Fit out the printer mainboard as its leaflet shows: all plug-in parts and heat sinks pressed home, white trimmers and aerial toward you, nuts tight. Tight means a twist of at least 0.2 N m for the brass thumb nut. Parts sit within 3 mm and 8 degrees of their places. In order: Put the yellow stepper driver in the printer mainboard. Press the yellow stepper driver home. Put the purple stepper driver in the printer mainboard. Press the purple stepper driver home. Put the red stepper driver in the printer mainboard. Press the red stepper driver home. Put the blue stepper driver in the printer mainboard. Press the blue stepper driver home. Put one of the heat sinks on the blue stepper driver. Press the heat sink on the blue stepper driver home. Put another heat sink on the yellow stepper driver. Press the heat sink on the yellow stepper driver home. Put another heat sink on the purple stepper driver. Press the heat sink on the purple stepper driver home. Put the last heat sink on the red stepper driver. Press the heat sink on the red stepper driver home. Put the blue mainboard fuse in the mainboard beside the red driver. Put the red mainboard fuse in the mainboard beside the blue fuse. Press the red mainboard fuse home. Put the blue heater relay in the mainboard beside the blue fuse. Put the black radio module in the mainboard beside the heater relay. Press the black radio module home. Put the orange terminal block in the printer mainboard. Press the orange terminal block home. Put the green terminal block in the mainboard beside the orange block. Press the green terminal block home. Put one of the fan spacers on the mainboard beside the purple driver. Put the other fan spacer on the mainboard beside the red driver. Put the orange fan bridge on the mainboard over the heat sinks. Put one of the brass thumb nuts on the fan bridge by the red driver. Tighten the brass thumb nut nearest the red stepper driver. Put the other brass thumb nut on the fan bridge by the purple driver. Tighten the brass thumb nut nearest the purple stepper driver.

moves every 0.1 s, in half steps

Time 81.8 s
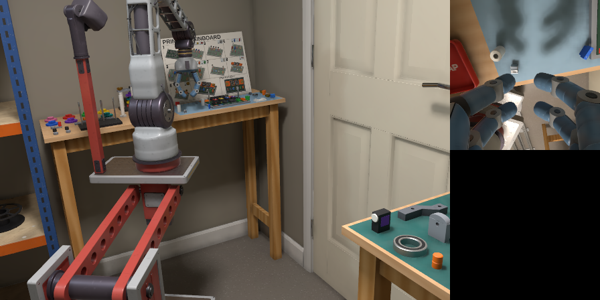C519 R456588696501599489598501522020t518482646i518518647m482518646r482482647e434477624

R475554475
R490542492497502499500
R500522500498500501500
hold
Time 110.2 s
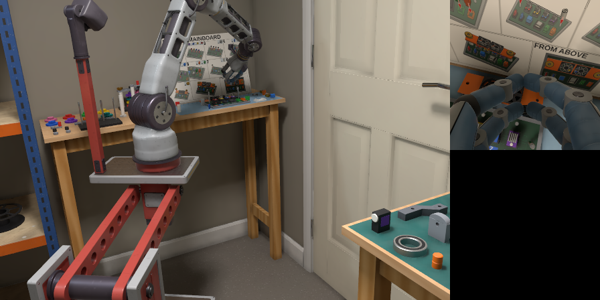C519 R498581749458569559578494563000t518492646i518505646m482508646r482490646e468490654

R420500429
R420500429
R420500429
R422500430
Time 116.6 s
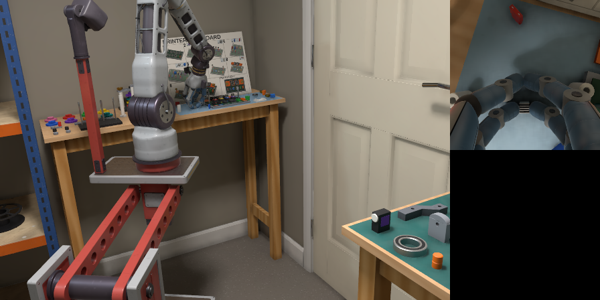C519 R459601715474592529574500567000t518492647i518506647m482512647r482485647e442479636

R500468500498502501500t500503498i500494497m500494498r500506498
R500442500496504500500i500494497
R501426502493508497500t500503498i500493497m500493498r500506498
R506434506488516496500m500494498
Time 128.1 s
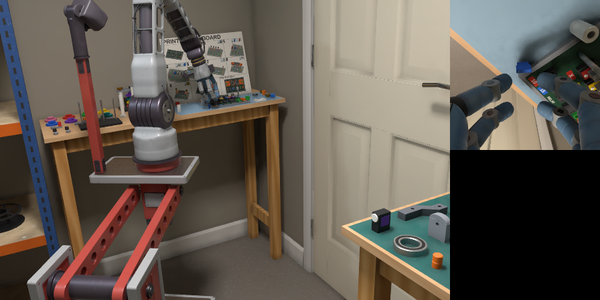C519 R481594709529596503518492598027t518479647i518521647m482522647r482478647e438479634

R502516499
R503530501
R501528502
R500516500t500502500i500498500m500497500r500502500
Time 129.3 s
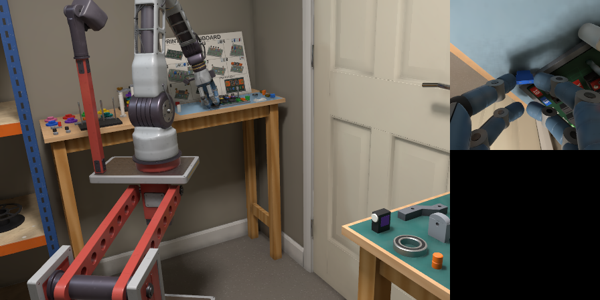C519 R482600709529596503518492598018t518484647i518517647m482508646r482492646e439479638

R501474502m500495500r500505500
R506466506501490502500t500502499i500496499m500498499r500502499
R509466511499480503500t500506498i500490497m500494496r500506496
R514472515499472503500t500509497i500486495m500489494r500511494
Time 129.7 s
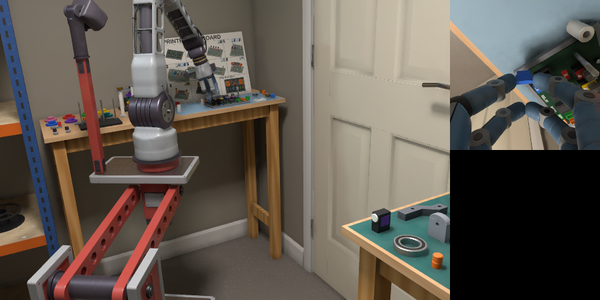C519 R483593710527596506509492599015t518484646i518515647m482506646r482494646e438479634

R519484519498468501500t500510496i500486494m500488494r500511494
R521492523500468500500r500511495
R519496524500466500500i500487495
R519498524500466500500
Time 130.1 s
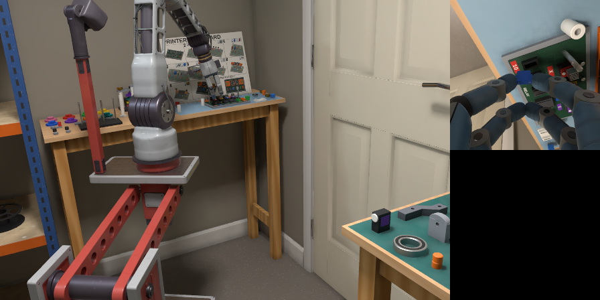C519 R487591715524596512483492598014t518485646i518515646m482506646r482494645e440479635

R521500523502466499500
R520504521502468499500
R517508520502470496500
R514510515502478496500
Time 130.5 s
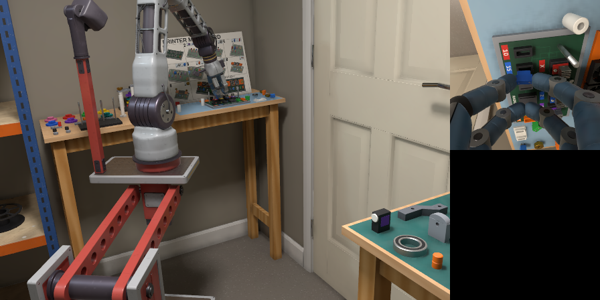C519 R491592720522596518461492592014t518485646i518515646m482506646r482494645e442480638

R508510509502488499500
R503508505500494500500
hold
hold
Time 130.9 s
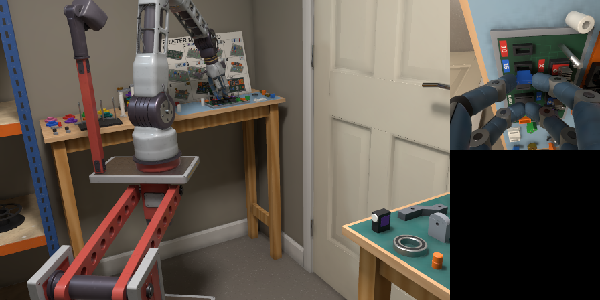C519 R492593721521596519457492590014t518485646i518515646m482506646r482494645e443480639

R501506502t500513495i500483493m500485492r500515492
R504514502t500521490i500471485m500473483r500527484
R503514501t500529484i500461476m500464473r500536474
R500508500i500460475m500464473
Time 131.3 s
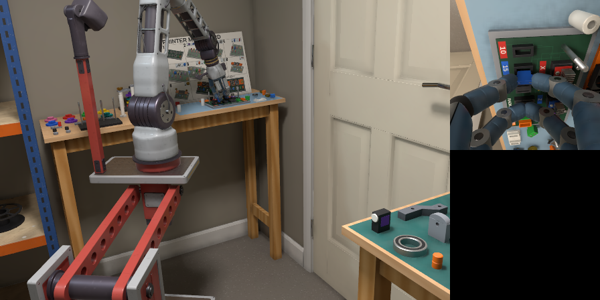C519 R492596721521596519457492590012t518486646i518514646m482505645r482495645e444480641

R500506500r500536474
R500508500t500528484
R500510500
R500514500
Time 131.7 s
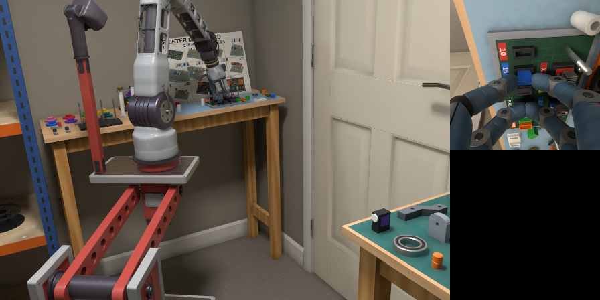C519 R492597721521596519457491590012t518486646i518514646m482505645r482496645e444481641

R500516500
R500520500
R498524501
R498524501
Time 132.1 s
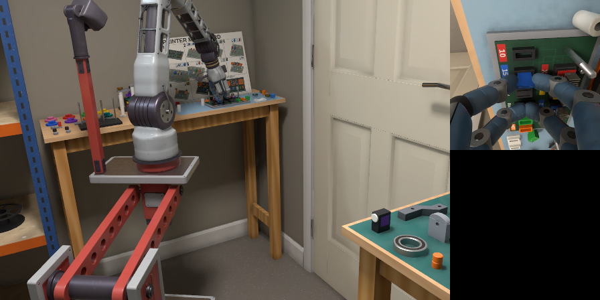C519 R492598721521596519457491590012t518487645i518515646m482505645r482496645e445481642

R500524500
hold
hold
R498510501t500521490i500468483m500471482r500528482
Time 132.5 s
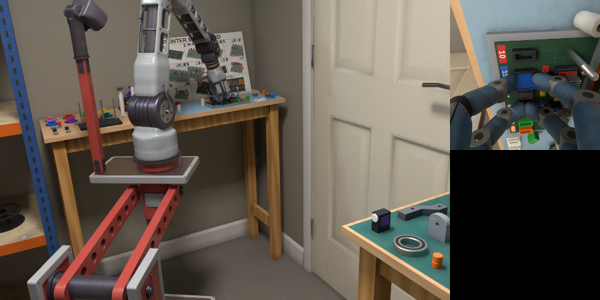C519 R492599721521596519457491590012t518487645i518515646m482505645r482495645e445481643

R497502499t500507497i500488496m500489495r500510495
R497502499t500500499i500500501m500500501r500500501
Rt500500499i500501500m500501500r500499500
hold
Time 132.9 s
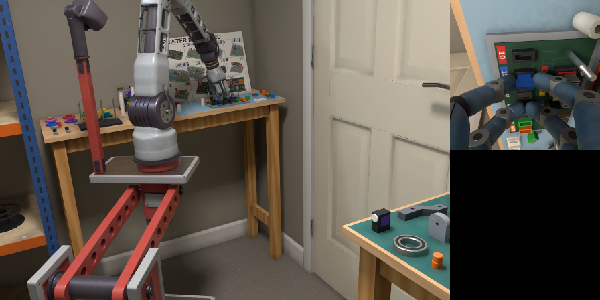C519 R492599721521596519457491590016t518484645i518517647m482507646r482493646e445481642

R500502500500500500500t500501500i500500499m500500499r500500499
R500500500t500498500i500502499m500502499r500498499
Rt501493501i500506500m500507500r500493500
Rt501491502m500511501r500489501
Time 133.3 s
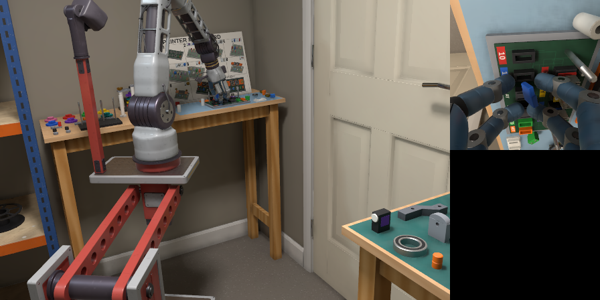C519 R492599721521596519457491590024t518480646i518520646m482511646r482489645e445481642

Rt501494501i500503501m500510501r500489501
Rt500499501i500500501m500507501r500493501
Rt500502500
Rt500503500i500499500m500502500
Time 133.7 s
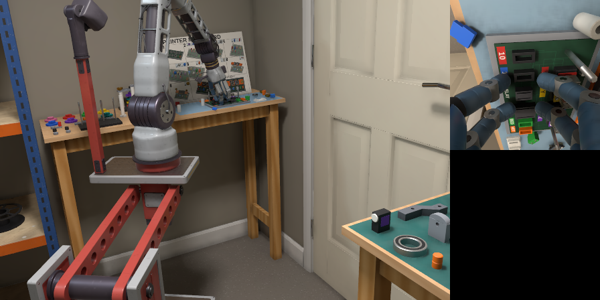C519 R492599721521596519457491590027t519478647i518521647m482519647r482481646e445481642

Rr500499500
hold
hold
hold
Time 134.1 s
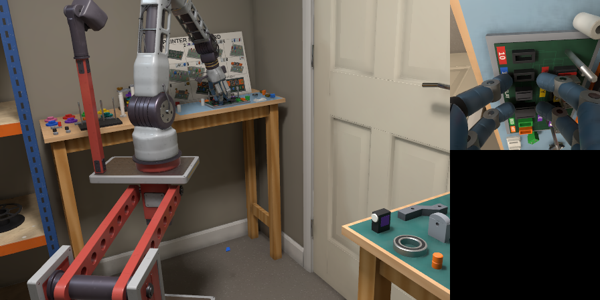C519 R492599721521596519457491590026t519479647i518521647m482520647r482480646e445481642

hold
hold
hold
hold
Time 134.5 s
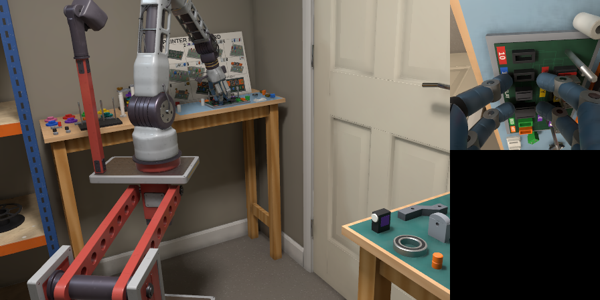C519 R492599721521596519457491590026t519479647i518521647m482520647r482480646e445481642

hold
hold
hold
hold
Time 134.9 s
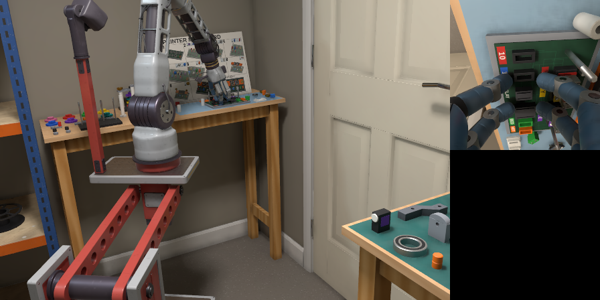C519 R492599721521596519457491590026t519479647i518521647m482520647r482480646e445481642

hold
hold
hold
R500498500
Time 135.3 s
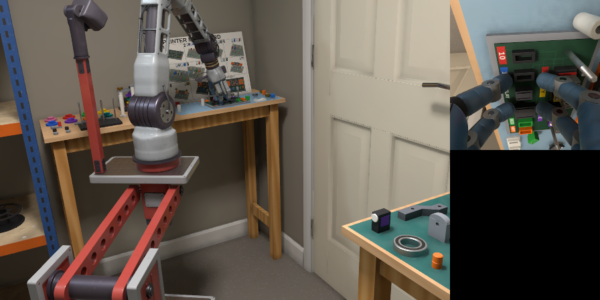C519 R492599721521596519457491590026t519479647i518521647m482520647r482480646e445481642

R500484500
R500466500
R503438493
R506416487t500498500i500502500m500502500r500498500
